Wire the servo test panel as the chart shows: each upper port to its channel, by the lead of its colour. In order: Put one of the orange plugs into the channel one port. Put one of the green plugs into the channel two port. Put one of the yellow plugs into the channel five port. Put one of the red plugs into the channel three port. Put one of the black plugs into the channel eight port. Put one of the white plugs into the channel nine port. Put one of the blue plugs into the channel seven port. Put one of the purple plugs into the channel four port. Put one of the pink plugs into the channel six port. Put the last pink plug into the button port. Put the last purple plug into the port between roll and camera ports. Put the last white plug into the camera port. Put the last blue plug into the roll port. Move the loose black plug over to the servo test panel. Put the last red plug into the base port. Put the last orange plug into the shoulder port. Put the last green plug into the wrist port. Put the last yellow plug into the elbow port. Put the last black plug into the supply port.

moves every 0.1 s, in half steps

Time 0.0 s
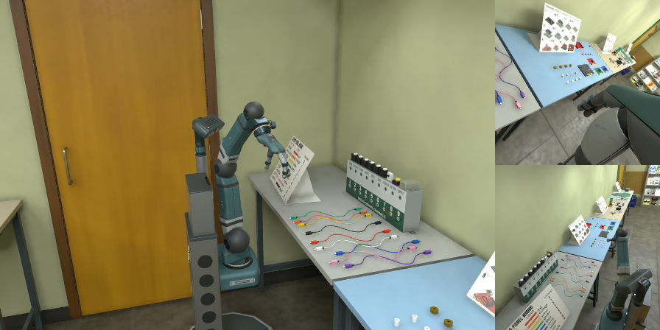C517 R525615598500600500556500417096t515488623i521606624m504606625e473631666

hold
E510500
E534500
E568500
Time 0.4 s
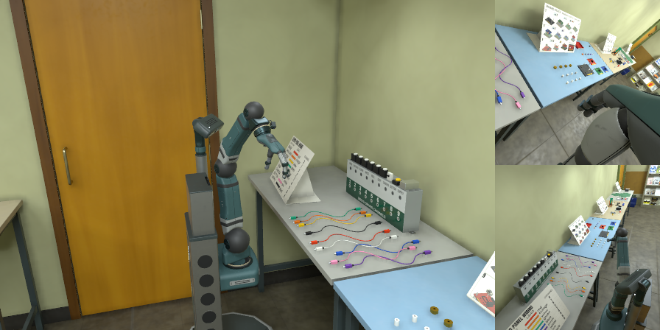C517 R525615598500600500556500417096t515488623i521606624m504606625e473631666

E600500
E619500
E622500
E608500
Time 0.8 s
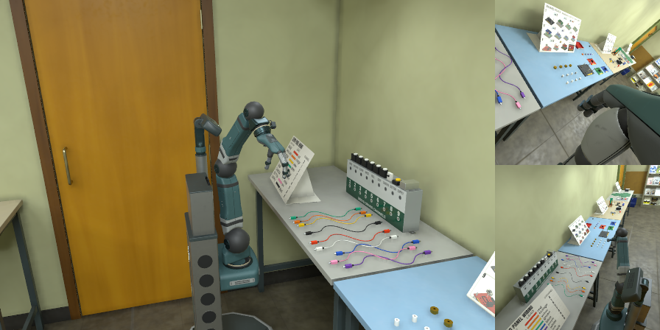C517 R525615598500600500556500417096t515488623i521606624m504606625e473631666

E579500
hold
hold
hold
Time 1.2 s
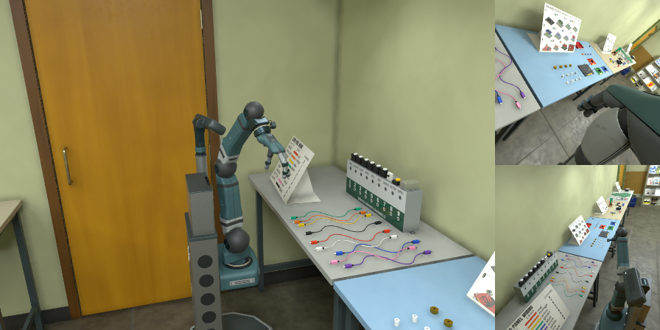C517 R525615598500600500556500417096t515488623i521606624m504606625e473631666

hold
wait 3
R500498500
R500494500
R500488500e500488500
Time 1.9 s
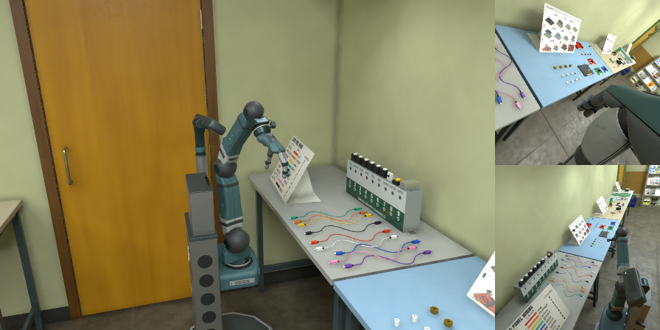C517 R525614598500600500556500417096t515488623i521606624m504606625e473631665

R500482500e498478503
R500476500e498472503
R500470500e499468502
R501464498e500462500
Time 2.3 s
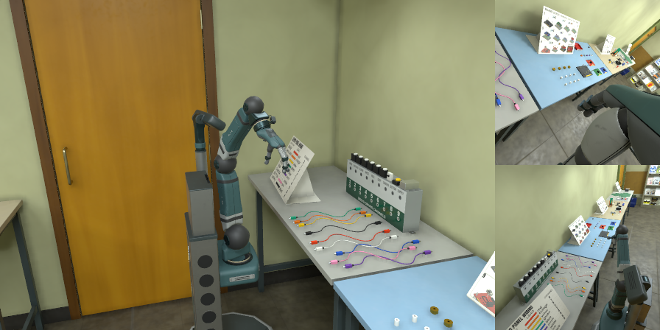C517 R525609598500600500556500417096t515488623i521606624m504606625e473626666

R500456500e501458498
R500452500e503456495
R500450500e504456493
R501452498e503458495
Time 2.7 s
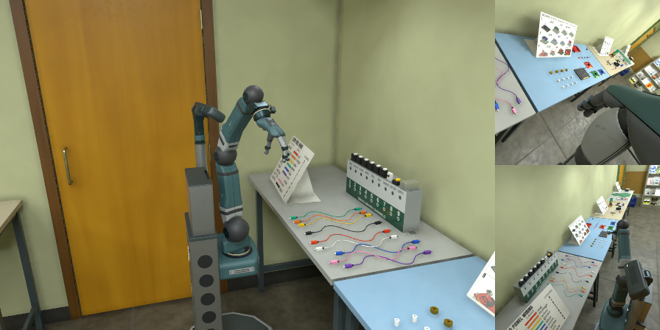C517 R525598598500600500556500417096t515488623i521606624m504606625e474616665

R500456500e502458497
R500460500e500460500
R500460500e500460500
R500462500e499460502
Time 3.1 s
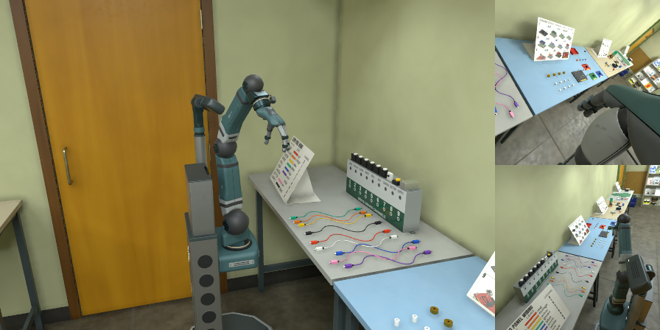C517 R525589598500600500556500417096t515488623i521606624m504606625e474607664

R500460500e499460502
R500458500e500458500
R500460500e499458502
R500460500e499458502
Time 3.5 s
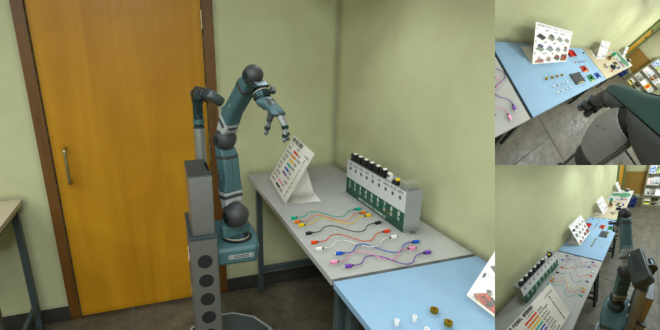C517 R525580598500600500556500417096t515488623i521606624m504606625e474598665

R500456500e501458498
R500458500e501458498
R500460500e499460502
R500460500e499460502
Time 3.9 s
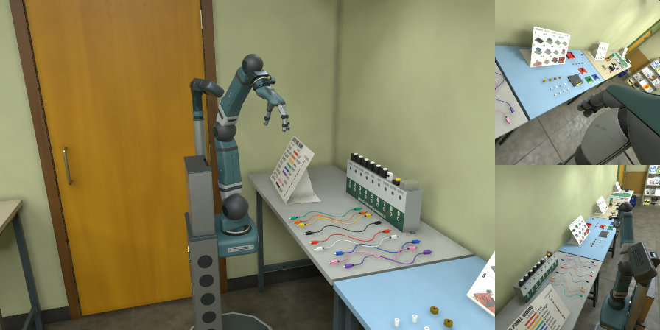C517 R525571598500600500556500417096t515488623i521606624m504606625e474589664

R500458500e501460498
R500462500e499460502
R500460500e500460500
R500458500e500460500
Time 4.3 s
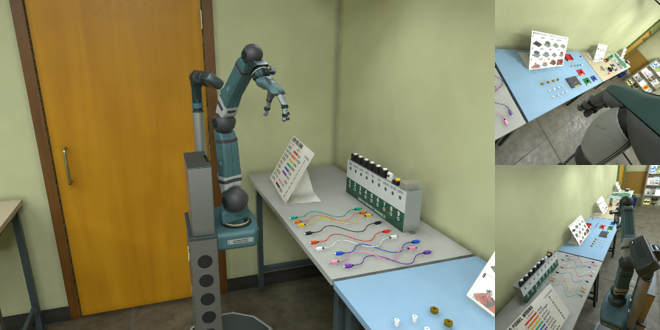C517 R525562598500600500556500417096t515488623i521606624m504606625e474580664

R501460498e500460500
R500462500e499460502
R500458500e500460500
R500460500e500460500
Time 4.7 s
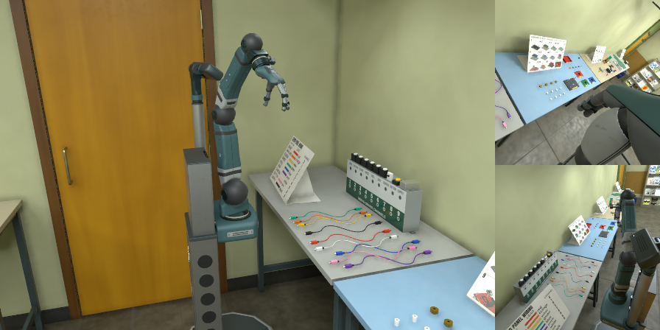C517 R525553598500600500556500417096t515488623i521606624m504606625e474571664

R500462500e499460502
R500460500e500460500
R500458500e501460498
R500462500e500460500
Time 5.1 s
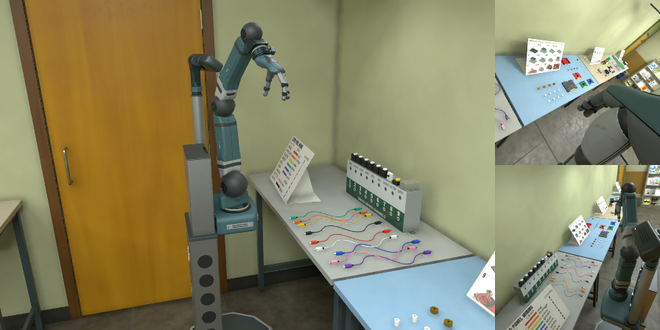C517 R525544598500600500556500417096t515488623i521606624m504606625e474562664

R500462500e499460502
R500460500e499460502
R500458500e500458500
R501458498e500458500
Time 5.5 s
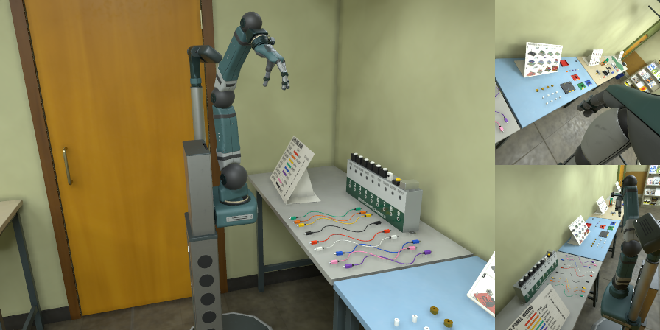C517 R525535598500600500556500417096t515488623i521606624m504606625e474553665

R500458500e501458498
R500460500e500460500
R500460500e499460502
R500458500e500458500
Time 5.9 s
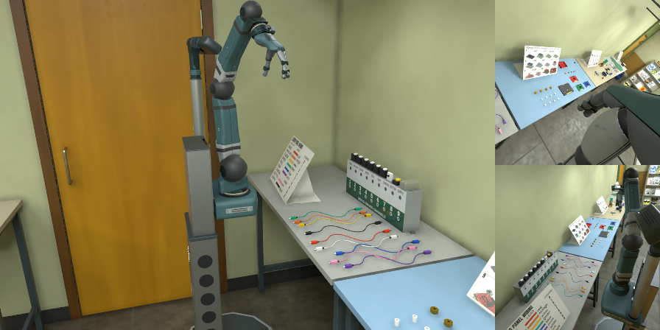C517 R525526598500600500556500417096t515488623i521606624m504606625e474544665

R500460500e499460502
R500466500e497460505
R500472500e492462510
R500478500e496470507
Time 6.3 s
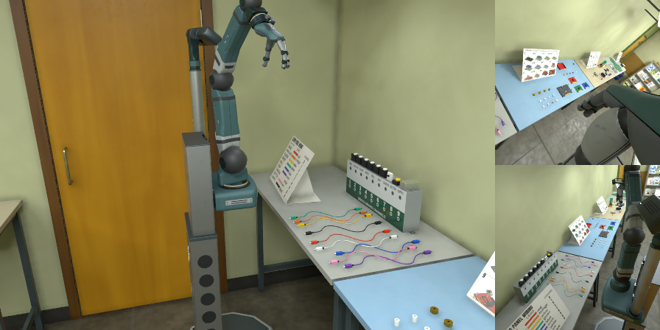C517 R525519598500600500556500417096t515488623i521606624m504606625e473536666

R500484500e499482502
R500490500e501492498
Re501496498
hold
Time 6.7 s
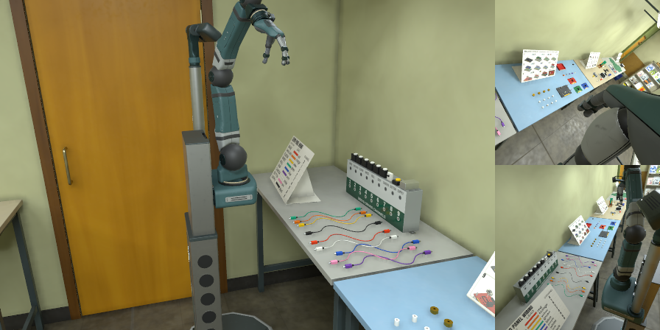C517 R525516598500600500556500417096t515488623i521606624m504606625e473533666

R500498500
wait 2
B500500501
B500500506
B500500515
B500500524
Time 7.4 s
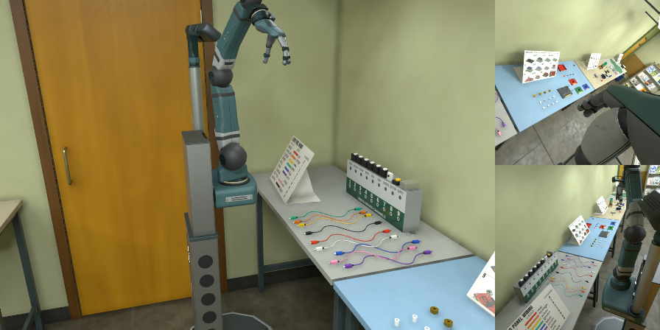C517 R526516599500600500558500419096t515488623i521606624m504606625e473533666

B500500533
B500500540
B500500548
R502500501 B500500555
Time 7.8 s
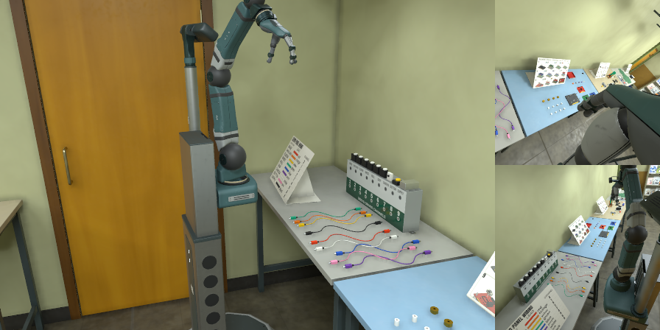C517 R531516606500600500567500426096t515488623i521606624m504606625e471533666

B500500561
B500500566
B500500571
B500500574
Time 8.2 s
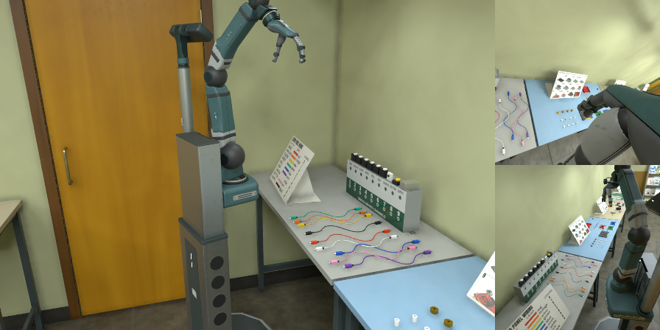C517 R539516620500600500581500441096t515488623i521606624m504606625e467533667

B500500578
B500500580
B500500581
B500500581
